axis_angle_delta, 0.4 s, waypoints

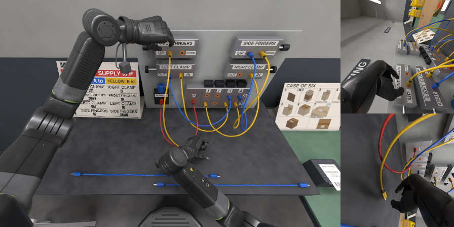R 353 -144 52, -3 -71 -70, 99 -9 5, 11, tips 15 28 125, 15 65 126, 6 43 74, -10 40 66, -21 39 60. L 586 21 405, 73 -23 -64, 0 94 -34, 14, tips 15 -26 124, 15 -67 126, 6 -44 74, -10 -41 66, -22 -40 59. Base. Head 0 48. Camera 71 1 620, 67 0 -74, 0 -100 0

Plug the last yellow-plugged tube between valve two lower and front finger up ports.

right position: 0.3 0.2 -4.1; rotation: 0.01 -0.01 -1.00 11.6; gripper: 1.1; thumb: 0.0 0.0 0.0; index: 0.0 0.0 0.0; middle: 0.0 0.0 0.0; ring: 0.0 0.0 0.0; little: -0.1 0.0 -0.1
left position: 0.0 0.0 0.0; rotation: 0.93 -0.01 -0.36 0.1; gripper: 1.4; thumb: 0.0 0.0 0.0; index: 0.0 0.0 0.0; middle: 0.0 0.0 0.0; ring: 0.0 0.0 0.0; little: 0.0 0.0 0.0
base: 0.0 0.0 0.0
